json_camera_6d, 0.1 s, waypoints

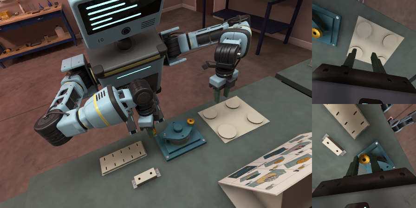R -17 111 699, 16 73 67, 8 -68 72, 31. L 289 -31 748, 17 73 67, 84 -46 29, 44. Base. Camera 676, -16 -73 -67
{"right": {"position": [-0.017, 0.111, 0.699], "rotation": [-0.985, 0.061, 0.164, 0.078, -0.684, 0.725], "gripper": 0.031}, "left": {"position": [0.289, -0.031, 0.748], "rotation": [-0.514, -0.514, 0.687, 0.842, -0.458, 0.286], "gripper": 0.044}, "base": [0.000, 0.000, 0.000]}

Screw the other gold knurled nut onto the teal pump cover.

{"right": {"position": [0.025, 0.104, 0.706], "rotation": [-0.986, 0.100, 0.133, 0.030, -0.677, 0.735], "gripper": 0.000}, "left": {"position": [0.287, -0.031, 0.747], "rotation": [-0.510, -0.516, 0.689, 0.845, -0.452, 0.286], "gripper": 0.044}, "base": [0.000, 0.000, -0.001]}
